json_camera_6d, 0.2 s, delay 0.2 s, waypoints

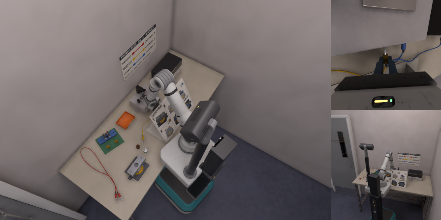R -72 -39 1829, 17 15 97, 50 -86 5, 13. Base. Camera 1592, 3 -52 -85
{"arm": {"position": [-0.072, -0.039, 1.829], "rotation": [-0.847, -0.481, 0.225, 0.503, -0.863, 0.045], "gripper": 0.013}, "base": [0.000, 0.000, 0.000]}

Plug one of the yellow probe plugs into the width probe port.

{"arm": {"position": [-0.093, -0.049, 1.835], "rotation": [-0.846, -0.481, 0.228, 0.503, -0.863, 0.045], "gripper": 0.000}, "base": [0.000, 0.000, 0.000]}
